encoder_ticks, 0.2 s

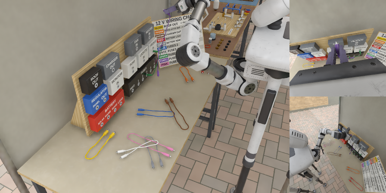R joints -44 121 47 110 108 102 109, 706 -117 550, 88 7 -46, 8 -100 0, 12. Torso joints 656. Base. Camera 145 1166 1051, 39 -69 -61, -88 -46 -4
1542,3422,2580,3296,3273,3205,3293,12,656,0,0,2048

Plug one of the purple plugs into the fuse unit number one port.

1543,3422,2579,3297,3272,3204,3292,0,657,0,0,2048
